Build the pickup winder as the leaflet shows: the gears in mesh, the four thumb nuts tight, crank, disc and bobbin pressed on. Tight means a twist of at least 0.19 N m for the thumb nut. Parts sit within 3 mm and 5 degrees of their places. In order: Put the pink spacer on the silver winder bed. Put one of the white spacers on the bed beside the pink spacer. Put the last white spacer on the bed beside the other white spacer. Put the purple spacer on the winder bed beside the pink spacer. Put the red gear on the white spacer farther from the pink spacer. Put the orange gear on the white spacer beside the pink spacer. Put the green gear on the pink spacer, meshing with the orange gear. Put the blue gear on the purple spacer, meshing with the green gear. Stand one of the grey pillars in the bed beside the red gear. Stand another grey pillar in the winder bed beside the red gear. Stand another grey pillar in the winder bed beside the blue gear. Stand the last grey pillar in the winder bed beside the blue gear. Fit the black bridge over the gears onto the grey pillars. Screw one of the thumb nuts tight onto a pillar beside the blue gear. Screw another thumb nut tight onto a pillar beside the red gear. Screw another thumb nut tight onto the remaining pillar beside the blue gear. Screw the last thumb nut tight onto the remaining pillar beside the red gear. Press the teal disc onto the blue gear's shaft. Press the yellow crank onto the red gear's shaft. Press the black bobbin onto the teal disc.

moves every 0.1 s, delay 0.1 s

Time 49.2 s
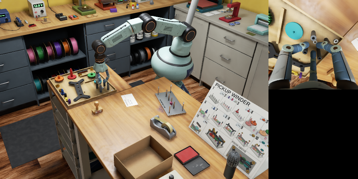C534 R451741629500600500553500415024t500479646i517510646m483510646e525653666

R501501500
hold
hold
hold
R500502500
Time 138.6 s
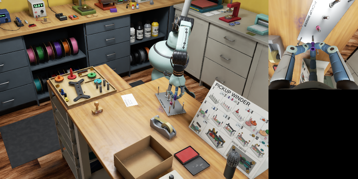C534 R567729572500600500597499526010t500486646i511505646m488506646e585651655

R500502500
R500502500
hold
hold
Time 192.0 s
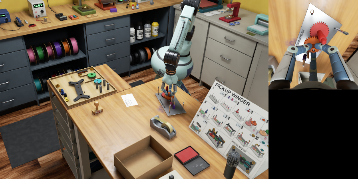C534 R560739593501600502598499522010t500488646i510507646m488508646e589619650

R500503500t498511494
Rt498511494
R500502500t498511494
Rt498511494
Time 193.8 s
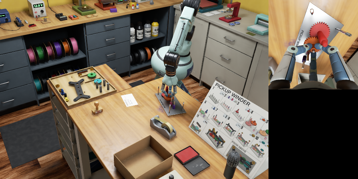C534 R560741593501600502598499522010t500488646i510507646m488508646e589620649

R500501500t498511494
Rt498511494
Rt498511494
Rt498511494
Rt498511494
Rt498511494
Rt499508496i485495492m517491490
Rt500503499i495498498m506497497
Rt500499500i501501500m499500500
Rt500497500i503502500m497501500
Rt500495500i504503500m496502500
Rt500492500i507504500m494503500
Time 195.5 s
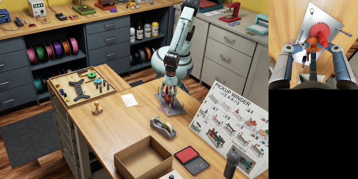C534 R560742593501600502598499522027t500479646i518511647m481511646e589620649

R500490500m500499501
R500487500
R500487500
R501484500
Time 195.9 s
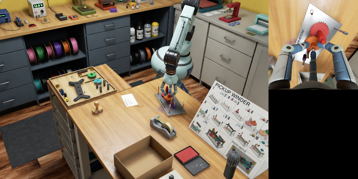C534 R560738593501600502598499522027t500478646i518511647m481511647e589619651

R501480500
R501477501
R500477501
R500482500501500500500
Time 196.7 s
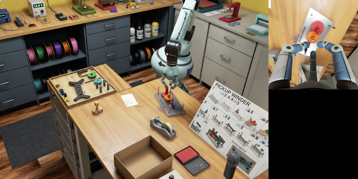C534 R560724593501600502598499522027t500478646i518511647m481510647e591613657

hold
R492500504500502500500
R482500509500505500500
R471500515500508500500
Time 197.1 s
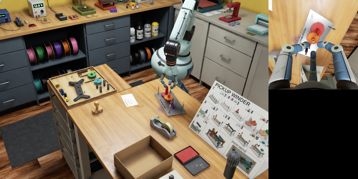C534 R558724594501600502598499520027t500478646i518511647m481510647e591613657

R463500519500511500500
R459500521499512500500
R459500521500512501500
R460500519500512501500
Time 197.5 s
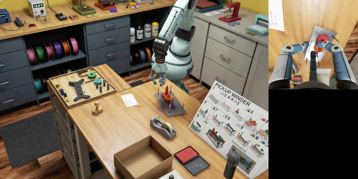C534 R540724603501600502600499501027t500478646i518511647m481510647e582612660

R460500518500512501500
R459501519500512501500
R458501520500512501500
R458501519500512500500
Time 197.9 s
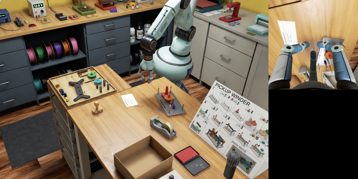C534 R522724611501600501599499483027t500478646i518511647m481510647e572614662

R459500519500512500500
R459500520500512501500
R460501521500512501500
R461502523500510501500
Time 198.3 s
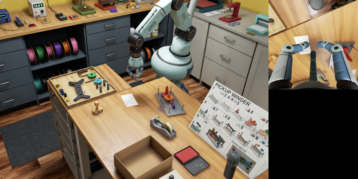C534 R504724620501600500594499465027t500478646i518511647m481510647e562616665

R460502524500507501500
R458502526500507501500
R457503526500507500500
R458503526500507500500
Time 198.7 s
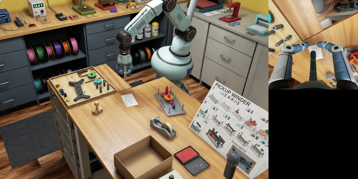C534 R486725630501600500589499455027t500478646i518511647m481510647e550621669

R459504526500507501500
R459504525500507501500
R458504526501507500500
R458504526501506501500
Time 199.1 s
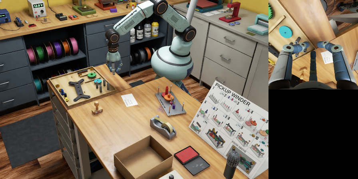C534 R470727640501600500585499447027t500478646i518511647m481510647e541625673

R458504527500507501500
R459504527500507501500
R458504527500507500500
R457505526500507500500
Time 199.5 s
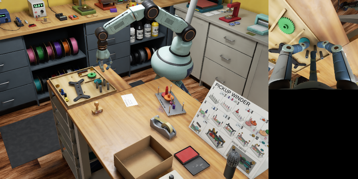C534 R449728653502600500578499438027t500478646i518511647m481510647e526639680

R457506526500507501500
R458505526500507501500
R461504524500506501500
R475507515500504501500
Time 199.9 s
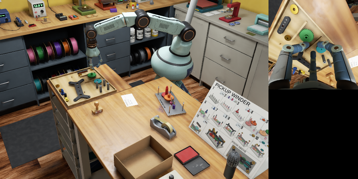C534 R433730663502600500572499431027t500478646i518511647m481510647e517652685

R492512504
R499513499
R499513499
R499509499
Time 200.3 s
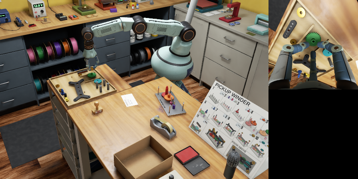C534 R429735665501600500571500429027t500478646i518511647m481510647e512664688

R500505499
hold
R500501500
hold
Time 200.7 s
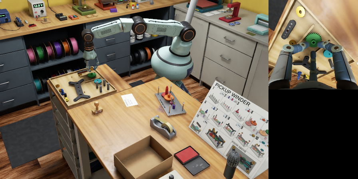C534 R429737665501600500571500429027t500478646i518511647m481510647e512665688

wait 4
R500501500
R500503500
R500503500
R500503500
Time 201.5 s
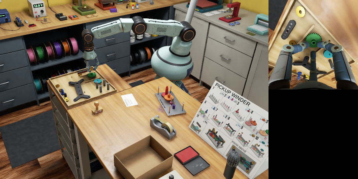C534 R429738665501600500571500429027t500478646i518511647m481510647e512665688

R500505500
R500508500
R500510500
R500510500
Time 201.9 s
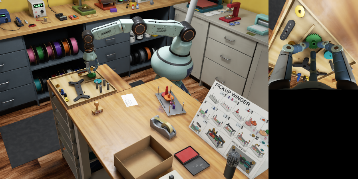C534 R429740665501600500571500429027t500478646i518511647m481510647e511666688

R500509499
R500508499
R500506500
R501504501
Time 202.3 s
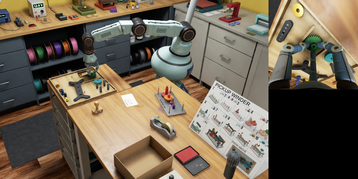C534 R429744665501600500571500429027t500478646i518511647m481510647e511668687

hold
R500501500
hold
hold
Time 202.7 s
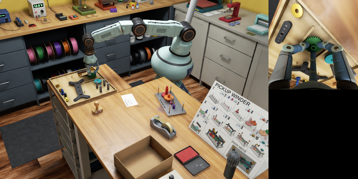C534 R429745665501600500571500429027t500478646i518511647m481510647e511668687

hold
Rt500504501i496498500m505497500
hold
Rt500505500i496498500m505497500
Rt500506500i496497500m506497500
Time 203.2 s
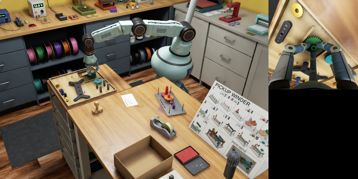C534 R429745665501600500571500429019t500482647i516509647m485508647e511668687

Rt500506500i496497500m505497500
Rt500505500i495497500m506497499
Rt500503498i495498498m506497497
Rt500508495i489494493m512494492
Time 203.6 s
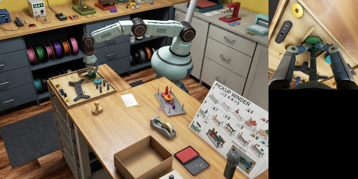C534 R429745665501600500571500429013t500486648i514508648m488507648e511668687

Rt500512492i484491489m517490488
Rt500513493i483491489m517490489
hold
Ri484492491
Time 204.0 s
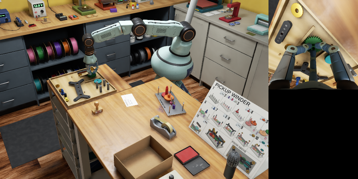C534 R429745665501600500571500429011t500487646i512506646m489506647e511668687

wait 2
R500499500
R499498500
R499496500
R500495501
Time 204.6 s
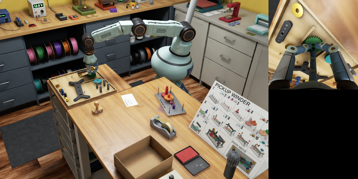C534 R429744665501600500571500429011t500487646i512506646m489506647e511668687

R500495501
R500495500
R500496500
hold
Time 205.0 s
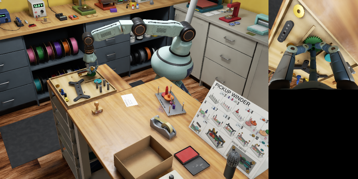C534 R429742665501600500571500429011t500487646i512506646m489506647e511667688

hold
hold
R501497500i484493491
R502493500
R504489501
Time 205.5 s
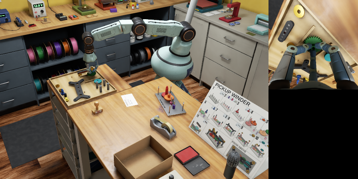C534 R429742665501600500571500429011t500487646i512507646m488506647e511666688

R504486501
R504483501
R506483500
R513483497
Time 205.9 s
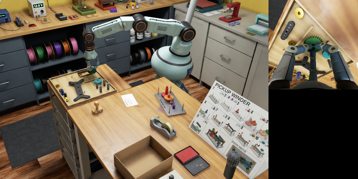C534 R431735666500600500571500429011t500487646i512507646m488506647e514658688

R522484494
R526483493m518492489
R527483493
R527484493
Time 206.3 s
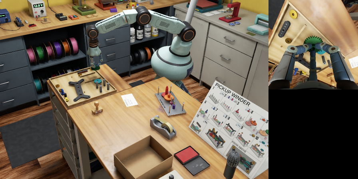C534 R440728663500600500571500429011t500487646i512507646m488506647e522641685

R527484491500499499500
R530488484500494499500
R532494478500490499500
R534496475500488500500
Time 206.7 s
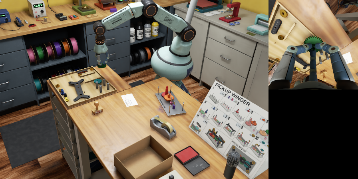C534 R451723659501600500573499432011t500487646i512507646m488506647e529632683

R535495474500487500500
R535495473500487499500
R535495473500487499500
R536496472500487499500
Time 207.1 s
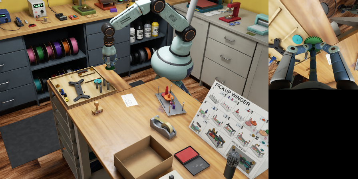C534 R468721647501600500586500449010t500487646i512507646m488506647e542622677

R535497473500487500500
R534497474500487500500
R533497475500488499500t500511494i485491491m519492489
R534497473500488499500
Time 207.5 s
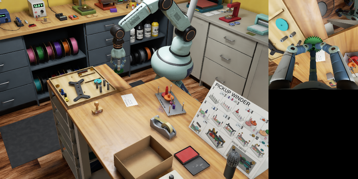C534 R483719635500600500594500467010t500487646i512507646m488506647e552617672

R535497470500487499500
R536497471500487500500
R536497473499487500500
R537498475497489501500
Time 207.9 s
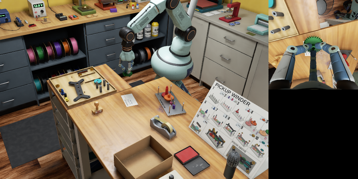C534 R497718624500600501598500483010t500487646i512507646m489506647e559615668

R538500477495492501500
R539500478493494502500
R539500479493494502500
R540499479493493502500
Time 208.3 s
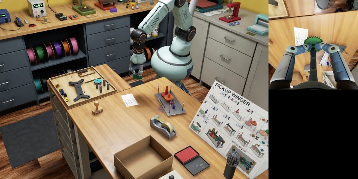C534 R513718614498600494600502496010t500487646i512506646m489507647e571611667

R540498478493493502500
R540498477493493502500
R540499478493493502500t499511495i484494491m518490489
R540500479493493502500
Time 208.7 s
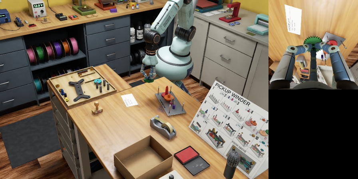C534 R533717603495598483600506508010t500487646i513506646m489507647e584606668

R540501479492493502500
R541500478492493502500
R540499478493494502500
R539499478493493502500
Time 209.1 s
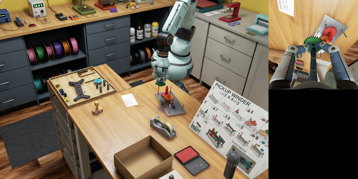C534 R548717595494596473598510516010t500487646i512506646m489507647e591605669

R535501480493493502500
R522500487
R507500496i483495491m517489489
hold
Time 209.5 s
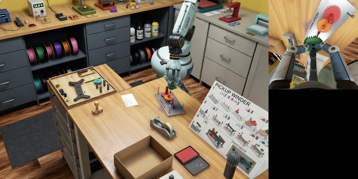C534 R562717587494593464596515523010t500487646i512506646m489507647e597604669

hold
R500500500
hold
Ri485492491m519491488
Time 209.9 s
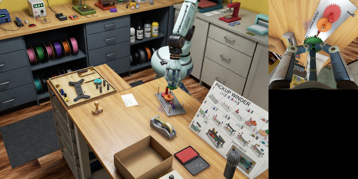C534 R563717587494593464596515523010t500487646i511508646m488505647e597604669

hold
Rt499507497i491493495m515496492
Rt499507497
Rt499507497i491493495m516496492
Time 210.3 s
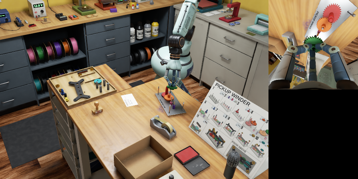C534 R563717586494593464596515523011t500487646i511509646m488505647e597604669

R500502499502500500500t499507497
R500504497505500499500
R500506495509500498500
R500508494512501497500t499508496i488495494m515493492
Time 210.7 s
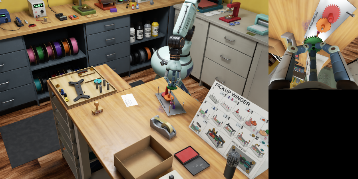C534 R563719586495595469596513523011t500487646i513507646m489507647e596606666

R500509493513501496500
R500509492513501496500t499508495m515493491
R500509493513501497500t499509496i487495493m515492491
R499509494512501497500t499509496i487494493m516492491
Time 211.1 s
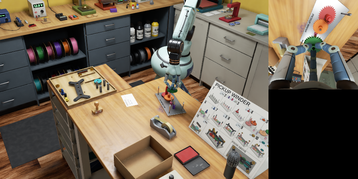C534 R563723583500599488597503524011t500487646i513507646m489507647e592614656

R499508496507501498500t499509496
R500508498t499509495i486494492m516492490
R501507500500500500500t499509495
R500507501t499510495i485494492m517491490
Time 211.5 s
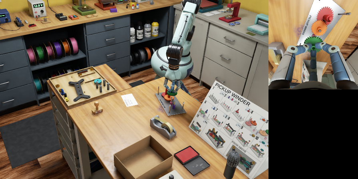C534 R563726582502600497597499523011t500487646i512507646m489507647e591617652

R500505500t499510495
R500503500
Rt499510495m518491489
R500501500t499510495i484493491
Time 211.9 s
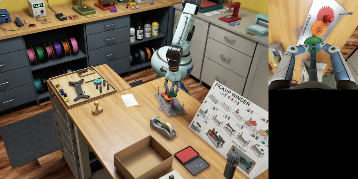C534 R563728582502600497597499523010t500487646i512507646m489507647e591618651

R500501500t499511495
Rt499511495
hold
hold
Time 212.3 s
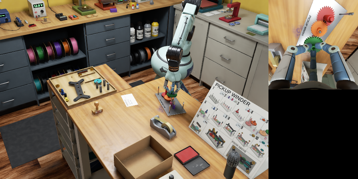C534 R563728582502600497597499523010t500487646i512507646m489507647e591618651

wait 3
R501501500
R501502500501500500500
R501502500
R501502500500501500500
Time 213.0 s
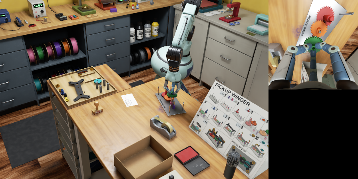C534 R563729582502600498597499523010t500487646i512507646m489507647e591619651

R501502500
R500502500
R500503500
R500503500
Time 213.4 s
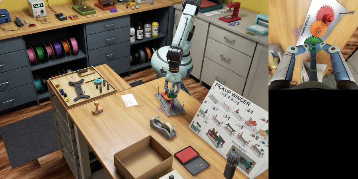C534 R563730582502600498598499522010t500487646i512507646m489507647e591619650

R500503500
R500503500
R500503500
R500503500
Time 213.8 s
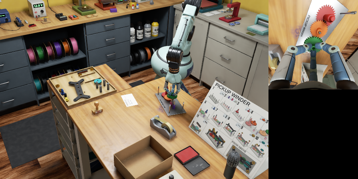C534 R563731582502600498598499522010t500487646i512507646m489507647e591620650

R500503500
R500502499
hold
R500501500
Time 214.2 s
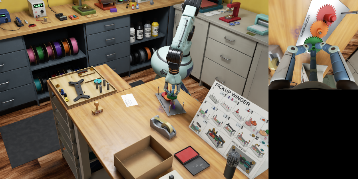C534 R563732582502600498598499522010t500487646i512507646m489507647e590620649

hold
Rt499511495i484494491m518490489
hold
hold
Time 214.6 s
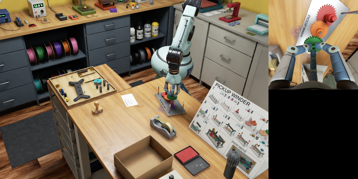C534 R563733582502600498598499522010t500487646i512507646m489506647e590620649

R500501500
R500503500
R500506501
R500507501
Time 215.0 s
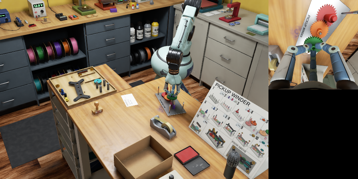C534 R563733582502600498598499522010t500487646i512508646m489506647e590620649

R500508500
R501509500
R500506501
R500503501t499511494
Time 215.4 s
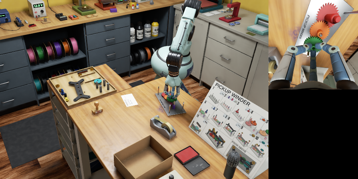C534 R563737582502600498598499522010t500487646i512508646m488506647e590622647

R500502500
R500502500
R500502500
hold
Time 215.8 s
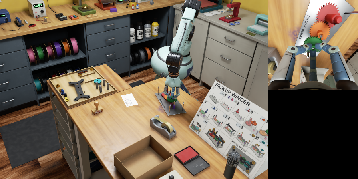C534 R563738582502600498598499522010t500488646i512508646m488506647e590622647

R500502500
Rt499510495i485492492m519492489
R500501500t499510495
Rt499510495
